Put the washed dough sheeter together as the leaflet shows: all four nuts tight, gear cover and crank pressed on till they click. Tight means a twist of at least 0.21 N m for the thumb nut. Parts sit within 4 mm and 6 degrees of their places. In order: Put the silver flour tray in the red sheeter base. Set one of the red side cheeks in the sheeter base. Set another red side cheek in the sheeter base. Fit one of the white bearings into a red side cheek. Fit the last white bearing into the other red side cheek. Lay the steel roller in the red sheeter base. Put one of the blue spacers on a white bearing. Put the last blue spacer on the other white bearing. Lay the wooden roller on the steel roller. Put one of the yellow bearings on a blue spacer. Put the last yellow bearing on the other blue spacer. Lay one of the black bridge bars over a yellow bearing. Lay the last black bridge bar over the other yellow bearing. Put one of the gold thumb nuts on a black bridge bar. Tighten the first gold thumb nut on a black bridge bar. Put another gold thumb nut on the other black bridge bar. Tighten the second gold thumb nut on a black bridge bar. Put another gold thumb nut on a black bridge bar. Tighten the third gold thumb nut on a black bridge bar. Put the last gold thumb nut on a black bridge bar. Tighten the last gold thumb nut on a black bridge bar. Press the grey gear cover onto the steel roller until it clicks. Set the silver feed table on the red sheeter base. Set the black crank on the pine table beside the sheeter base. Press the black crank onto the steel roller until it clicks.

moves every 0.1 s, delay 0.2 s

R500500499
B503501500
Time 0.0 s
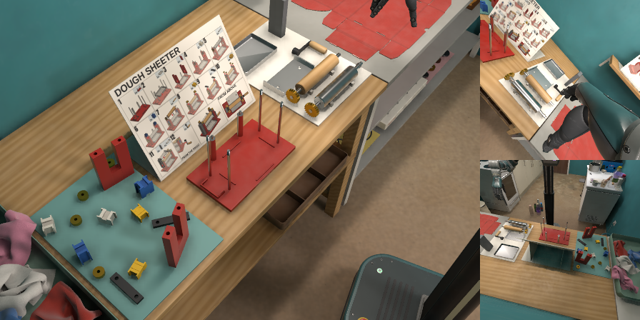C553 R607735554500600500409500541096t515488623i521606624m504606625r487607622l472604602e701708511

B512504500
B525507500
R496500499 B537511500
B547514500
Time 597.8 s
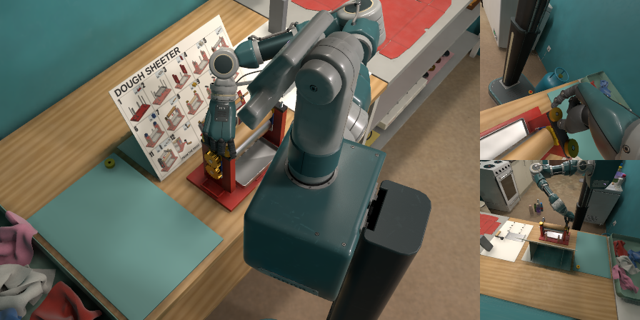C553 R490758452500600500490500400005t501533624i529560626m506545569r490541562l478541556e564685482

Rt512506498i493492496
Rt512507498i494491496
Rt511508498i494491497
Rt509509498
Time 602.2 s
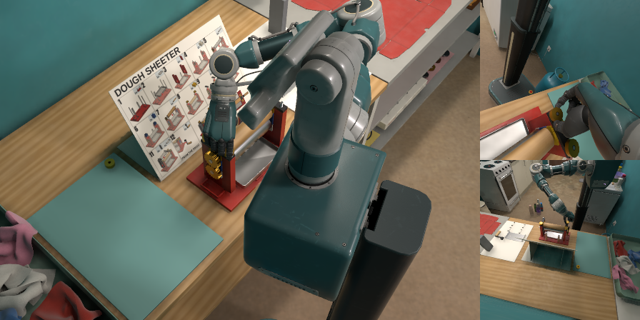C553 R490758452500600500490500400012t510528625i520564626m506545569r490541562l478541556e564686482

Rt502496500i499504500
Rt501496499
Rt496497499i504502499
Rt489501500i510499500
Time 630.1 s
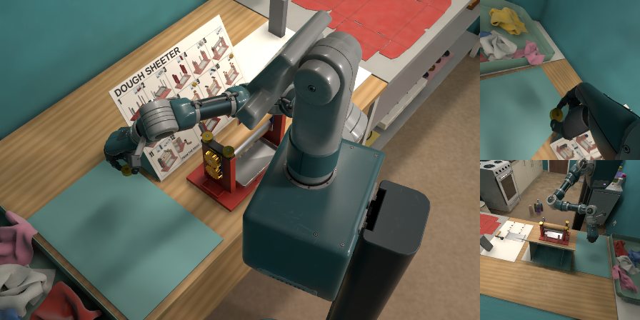C553 R427759437500600501403500526014t516526624i516565625m506545563r490543555l478542550e523726469

R519487494500482500500
R520487494500482500500
R519487495500482500500
R522488499499481500500
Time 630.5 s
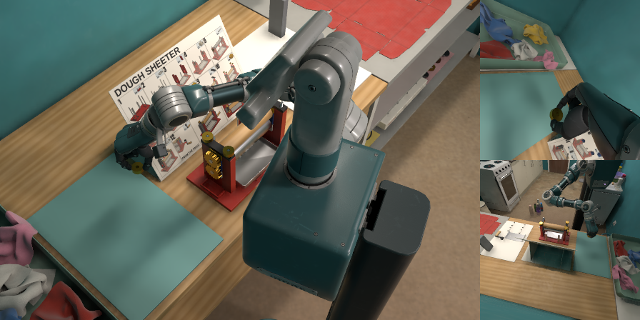C553 R435754435501600501400501500014t516526624i516565625m506545563r490543555l478542550e530720475

R526490503500481499500
R533491509500482499500
R539492516500482500500
R543494522499482500500
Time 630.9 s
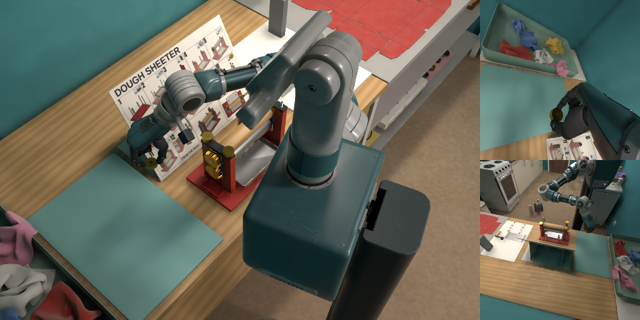C553 R445749436501600501404501471014t516526624i516565625m506545563r490543555l478542550e539711479

R544496524499482500500
R543497523499482499500
R541497522500481499500
R540497522500481499500
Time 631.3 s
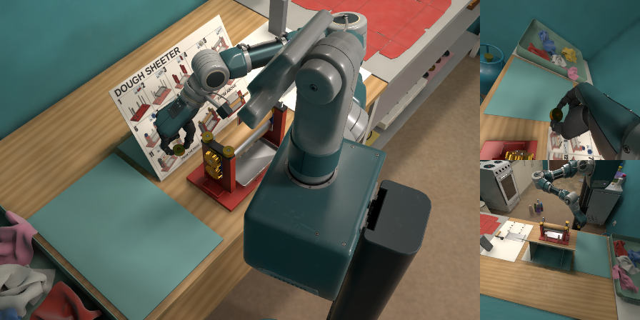C553 R462746445500600501414500448013t516526624i516565625m506545563r490543555l478542550e557695483

R541498524500481500500
R542498525500482500500
R542498526500482500500
R540498525500482499500
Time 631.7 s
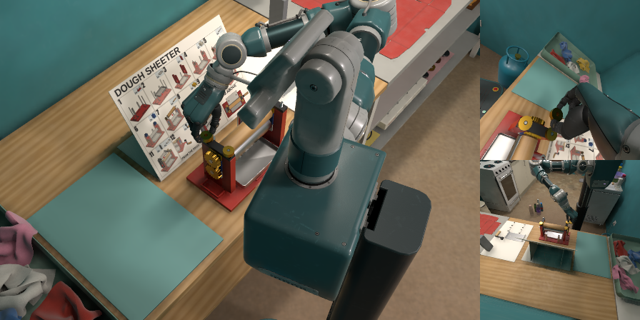C553 R476746453501600501428501430013t516526624i516565625m506545563r490543555l478542550e569677481

R538498525500482499500
R537498526500484499500e510487493
R537499528500486499500e509489493
R537500529500487500500
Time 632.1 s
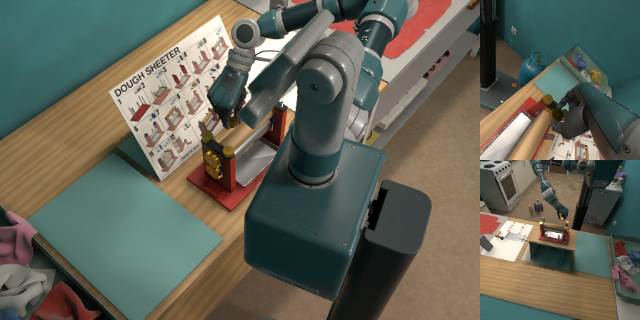C553 R494745466500600501450501414013t516526624i516565625m506545563r490543555l478542550e575663478

R538502528500487499500
R538501527500487499500
R539501527500487499500
R537503526500489499500
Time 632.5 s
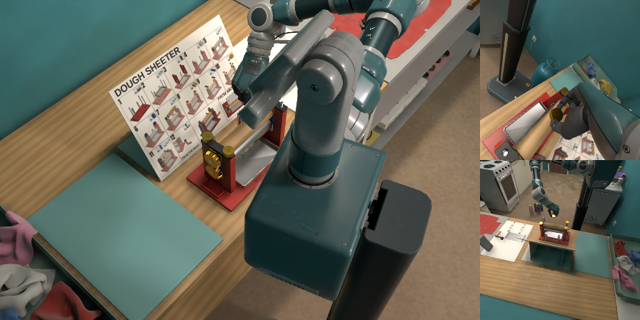C553 R507745477500600501464501407013t516526624i516565625m506545563r490543555l478542550e578659475

R532507525500491499500
R525512519500493499500
R516516512t500513497
R507513505501499500500
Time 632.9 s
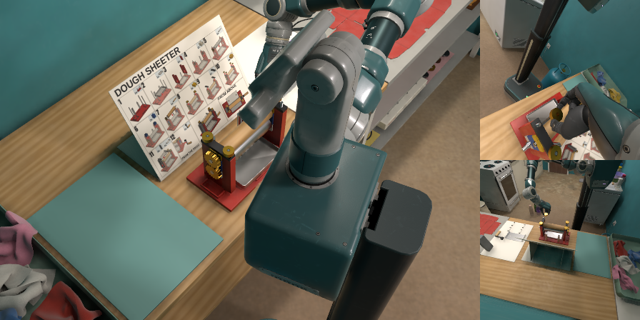C553 R523747490501600500480500402013t516526624i516565625m506545563r490543555l478542550e579657474

R502507501
hold
hold
hold
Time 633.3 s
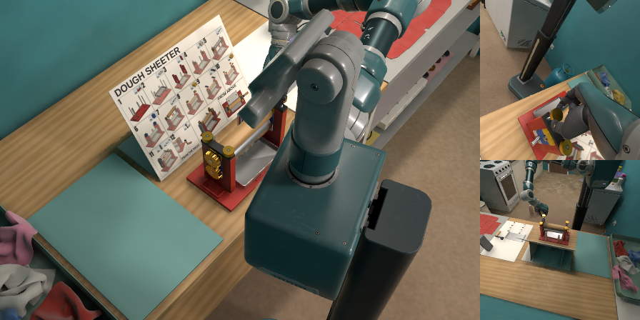C553 R525752492501600501482501402013t515526624i516565625m506545563r490543555l478542550e578659475

hold
R501500499
R501501500
R501503500t503513497
R500505500
R500505500499500500500
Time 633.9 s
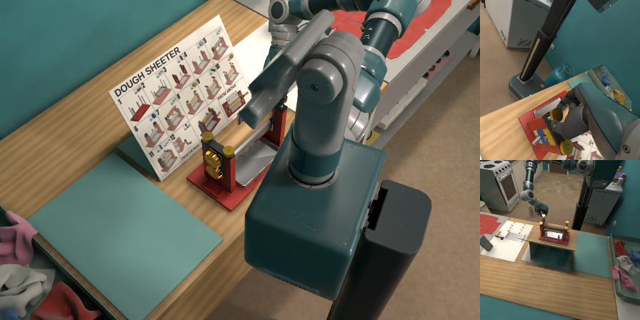C553 R526752493501600501482501402013t514526624i516565625m506545563r490543555l478542550e578659475

R501503500
hold
hold
hold
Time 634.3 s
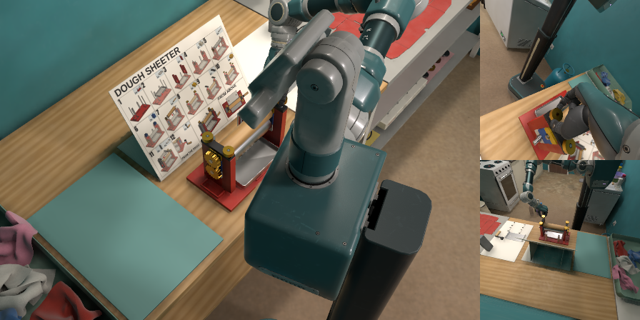C553 R526754493501600500482500402013t516526624i516565625m506545563r490543555l478542550e578661476

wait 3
R499500499
hold
hold
R500500498
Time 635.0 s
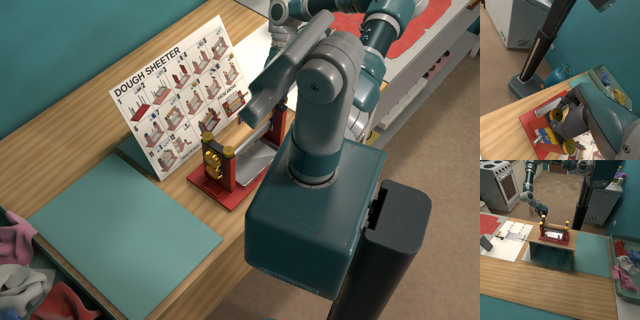C553 R526754493501600500482500402013t516526624i516565625m506545563r490543555l478542550e577661476

R500501498
hold
R500501499
hold
